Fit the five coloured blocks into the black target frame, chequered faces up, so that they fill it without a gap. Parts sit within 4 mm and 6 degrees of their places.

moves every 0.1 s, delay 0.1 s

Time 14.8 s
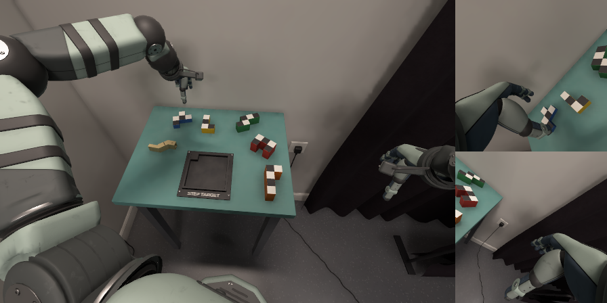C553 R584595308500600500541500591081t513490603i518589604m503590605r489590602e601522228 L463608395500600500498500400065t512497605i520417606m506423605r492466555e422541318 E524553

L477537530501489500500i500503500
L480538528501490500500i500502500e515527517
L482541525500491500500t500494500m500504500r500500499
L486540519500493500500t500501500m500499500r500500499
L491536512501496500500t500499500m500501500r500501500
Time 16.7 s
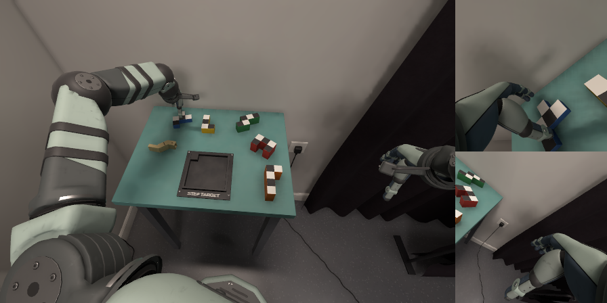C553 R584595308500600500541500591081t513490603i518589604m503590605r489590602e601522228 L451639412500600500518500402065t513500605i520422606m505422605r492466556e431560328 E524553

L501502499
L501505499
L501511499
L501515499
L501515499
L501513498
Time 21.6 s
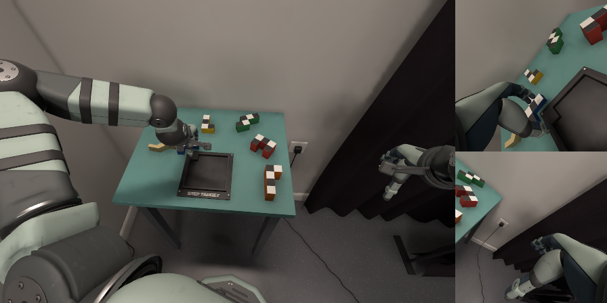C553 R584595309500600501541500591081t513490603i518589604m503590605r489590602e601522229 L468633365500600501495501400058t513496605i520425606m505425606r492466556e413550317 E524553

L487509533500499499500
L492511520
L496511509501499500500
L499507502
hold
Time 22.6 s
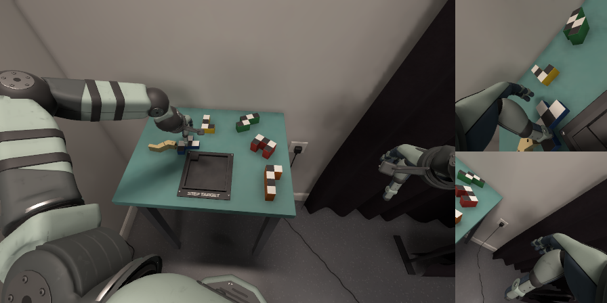C553 R584595308500600500541500591081t513490603i518589604m503590605r489590602e601522228 L463640378500600501498501400065t513500605i520421606m505422606r492466556e414555320 E524553

L500514499
L500513498
L500509498
L500505499
hold
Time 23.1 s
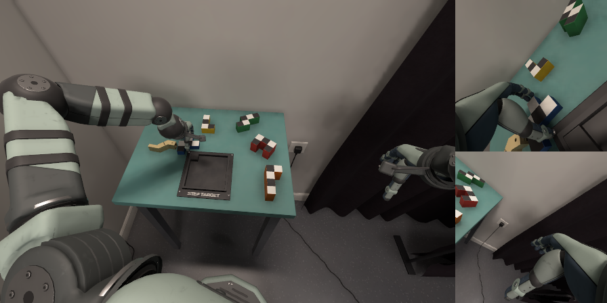C553 R584595308500600500541500591081t513490603i518589604m503590605r489590602e601522228 L463647378501600501499501400065t513500605i520421606m505422606r492466556e416557321 E524553

hold
hold
Lt502488500i498509501m498510500
Lt502485500i499511501m498508501
Li499511501m498508501
Li499511499m499508500
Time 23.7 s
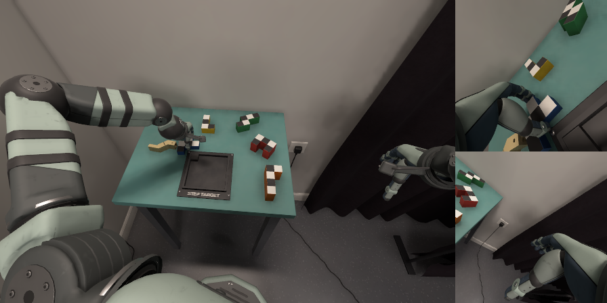C553 R584595308500600500541500591081t513490603i518589604m503590605r489590602e601522228 L463647378501600501499501400048t514490605i519429607m503429606r492466556e416557321 E524553

Lt501490499i499511500m499509500
Lt501488498m500507499
Li500507500m500504500
hold
hold
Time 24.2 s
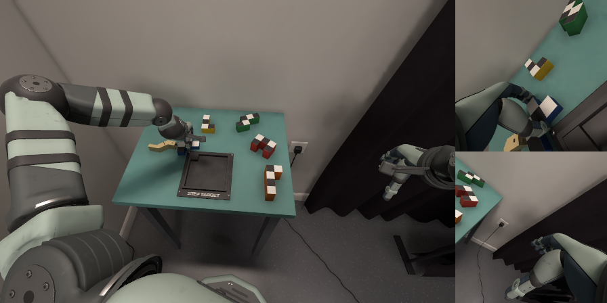C553 R584595308500600500541500591081t513490603i518589604m503590605r489590602e601522228 L463647378501600501499501400046t515491605i518432607m503432607r492466556e416557321 E524553

Lt500487499
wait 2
L500494498
L501488495e496498497
L505481486500501500500
L510478475500502500500
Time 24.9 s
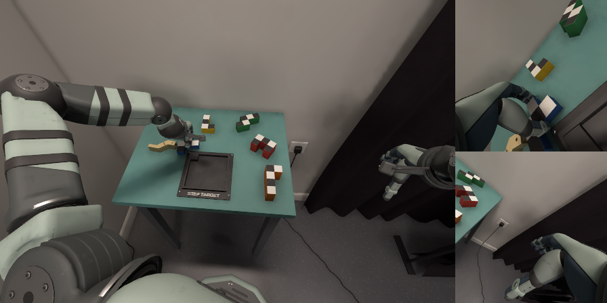C553 R584595308500600500541500591081t513490603i518589604m503590605r489590602e601522228 L463644376500600501499501400046t515491605i518431607m503431607r492466556e414556320 E524553

L515482462501503500500
L517490454501504500500
L517496453500504500500
L516499456500504501500
L514501463500503501500
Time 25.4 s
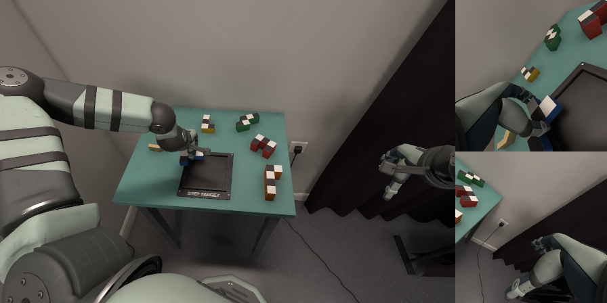C553 R584595309500600500541500591081t513490603i518589604m503590605r489590602e601522229 L470638358501600502493502400046t515491605i518431607m503431607r492466556e414552319 E524553

L511502471500502500500
L507503480
L504504488500501500500
L502503494
hold
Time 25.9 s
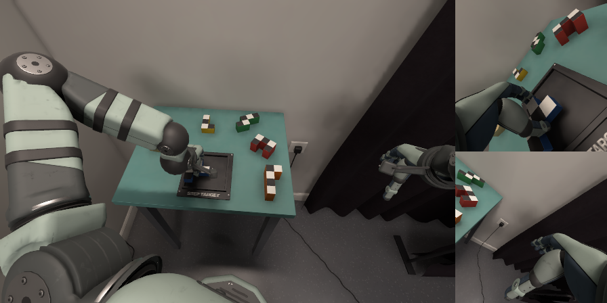C553 R584595309500600500541500591081t513490603i518589604m503590605r489590602e600522229 L475640344500600502489503401046t515491605i518431607m503431607r492466556e424548323 E524553

L500499499
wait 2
L500501499500501502500
L500503499501501503500e510503505
L500504499501500503500
L500505499
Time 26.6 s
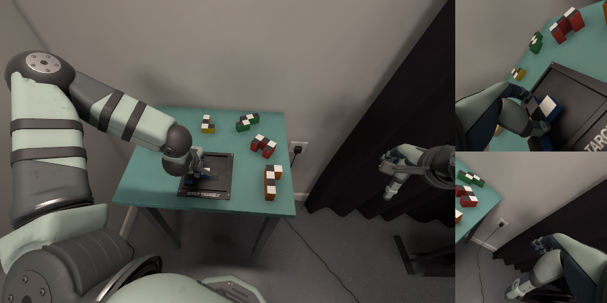C553 R584595309500600501541500591081t513490603i518589604m503590605r489590602e601522229 L475641344498600503488503401046t515491605i518431607m503431607r492466556e427549324 E524553

L499505498
L499505498
L499504499
L500504499
L499504498
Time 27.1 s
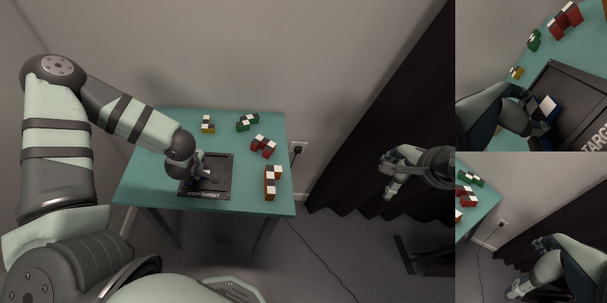C553 R584595308500600500541500591081t513490603i518589604m503590605r489590602e601522228 L475644344497600503488503401046t515491605i518431607m503431607r492466556e428551325 E524553

L499505498
L499504498
L499502498
hold
L500500499
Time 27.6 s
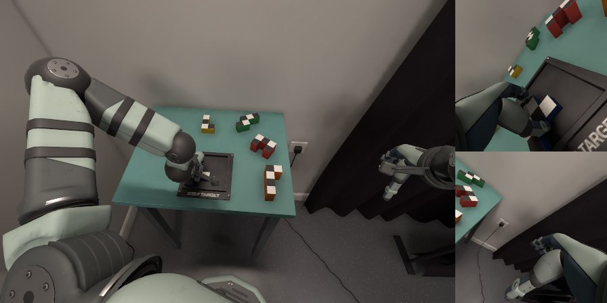C553 R584595308500600500541500591081t513490603i518589604m503590605r489590602e600522228 L475646343497600503488503401046t515491605i518431607m503431607r492466556e428552326 E524553

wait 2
Lt498506500i500496500m500494500
Lt497511499i500493500m500491500
Lt497513499i500491499m500490500
Lt498508499i500495499m500495499
Lt500499500i500499499m500500499
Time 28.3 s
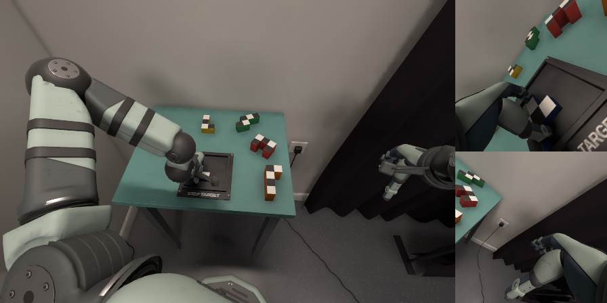C553 R584595309500600500541500591081t513490603i518589604m503590605r489590602e600522229 L475647344497600503488503401062t512499604i518425607m502424607r492466556e428552326 E524553

Lt500494501m501503499
Li499502500m501502499
Lt500496500i499502499
hold
hold
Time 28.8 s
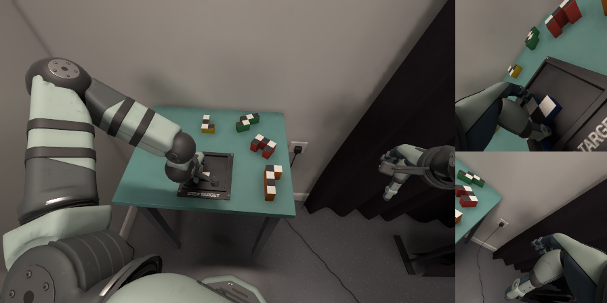C553 R584595308500600500541500591081t513490603i518589604m503590605r489590602e600522229 L475647344497600503488503401057t512496604i517426605m503425606r492466556e428552326 E524553

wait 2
L500492501500501500500t501502500i503498500m502500499
L500484504500503500500t501505500i503495500m502497499
L501477511500510500500m501497500
L502475519499519499500t500503500
L503479527499526499500e451509474
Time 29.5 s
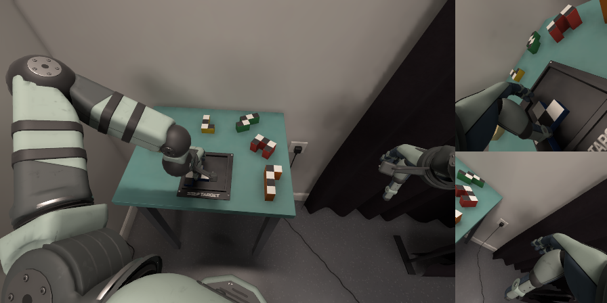C553 R584595308500600500541500591081t513490603i518589604m503590605r489590602e600522228 L475640347497600503478502403065t513499604i520422605m505422605r492466556e415551319 E524553

L503486532500529499500e466511480
L503492536500531499500
L504495537500532499500
L503498535500532499500
L503499535500532499500
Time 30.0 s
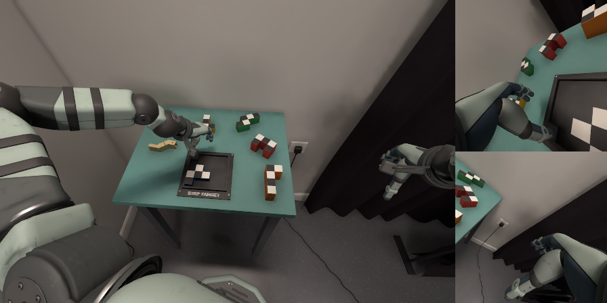C553 R584595309500600500541500591081t513490603i518589604m503590605r489590602e601522229 L477634363499600502435501424066t513500604i520421605m505422605r492466556e406555314 E524553

L503500534500531500500
L503500533500530500500
L503500534500530500500
L503501533499529500500
L503502529499526500500
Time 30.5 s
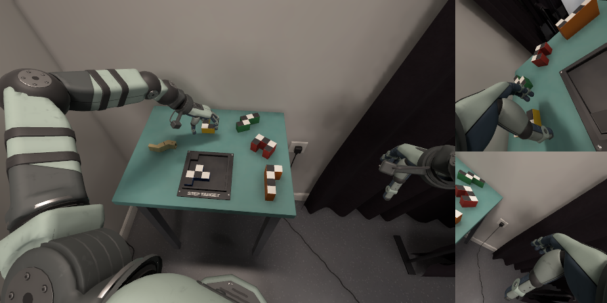C553 R584595308500600500541500591081t513490603i518589604m503590605r489590602e601522228 L478634383501600502404501471066t513500604i520421605m505422605r492466556e420555323 E524553

L503502523500521500500
L501503515500514500500
L500504508500508500500
L500502502501504500500
L500500499501501500500
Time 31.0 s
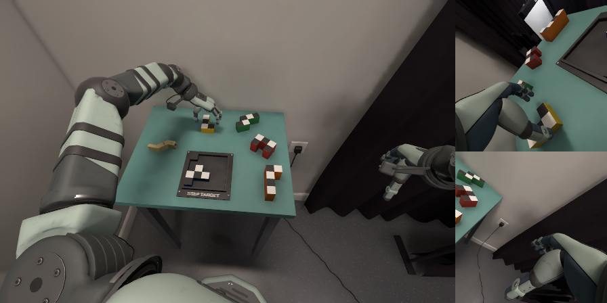C553 R584595308500600500541500591081t513490603i518589604m503590605r489590602e600522228 L479637394501600500400501506066t513500604i520421605m505422605r492466556e439565331 E524553

hold
L500499499
hold
hold
L499502498
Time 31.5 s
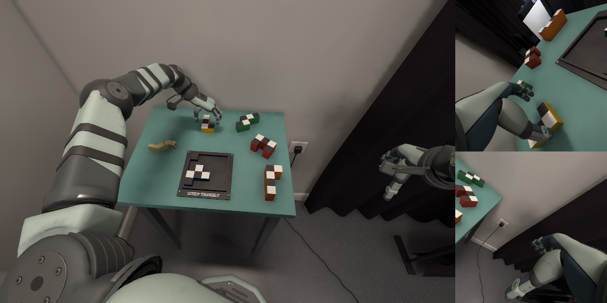C553 R584595308500600500541500591081t513490603i518589604m503590605r489590602e600522228 L480637394501600501400501506066t513500604i520421605m505422605r492466556e439566331 E524553

L498505498
L498510498499500500500
L499514499
L500516498
L500513498
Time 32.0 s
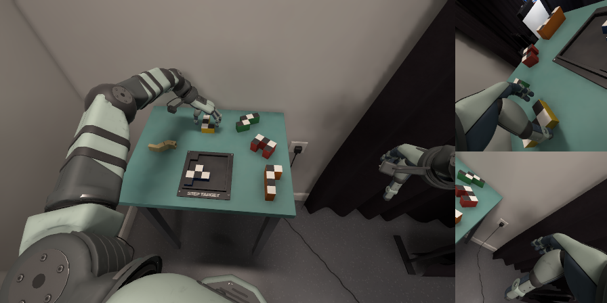C553 R584595308500600500541500591081t513490603i518589604m503590605r489590602e600522228 L479642394501600500400501506066t513500604i520421605m505422605r492466556e440570332 E524553

L500508498
L500504498
L500501498
hold
hold
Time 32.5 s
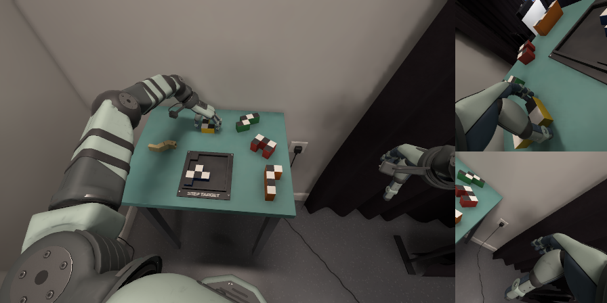C553 R584595308500600500541500591081t513490603i518589604m503590605r489590602e600522228 L479646394501600500400501506066t513500604i520421605m505422605r492466556e441572332 E524553

Lt502486500i498511500m498509500
Lt502485501i498510501m498508501
Lt502487500i499509501m499508501
Lt501493500i499507501m500507501
Lt501490499i499509500m500508500
Lt501488499
